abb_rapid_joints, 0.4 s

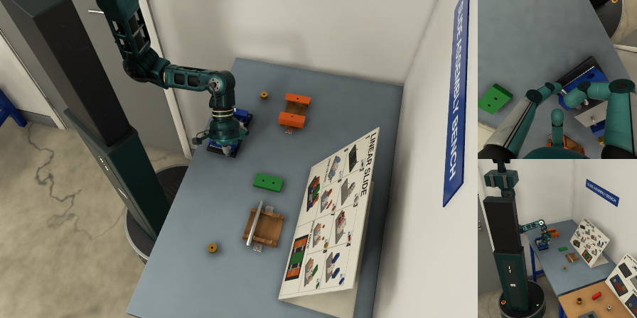R joints 69 -8 109 -36 -84 -116, 120 -287 41, 0 0 -100, 71 71 0, 10, tips 0 0 153, 17 10 113, -17 10 113. Torso joints 844. Base. Camera -325 -876 1128, 34 42 -84, 70 -71 -6
MoveAbsJ [69.3,-7.6,108.9,-36.0,-83.5,-116.0], vmax, fine, tool0;
g_MoveTo 9.6;
Set_thumb [0.0,-0.1,152.9];
Set_index [17.1,9.8,112.7];
Set_middle [-16.9,9.8,113.1];
Set_torso [843.8];
Set_base [0.0,0.0,0.0];

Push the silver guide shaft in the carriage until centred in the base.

MoveAbsJ [67.1,-7.8,109.2,-36.5,-84.8,-114.2], vmax, fine, tool0;
g_MoveTo 9.7;
Set_thumb [0.0,0.2,152.4];
Set_index [17.7,9.8,112.8];
Set_middle [-17.1,9.7,113.0];
Set_base [0.1,0.0,0.0];
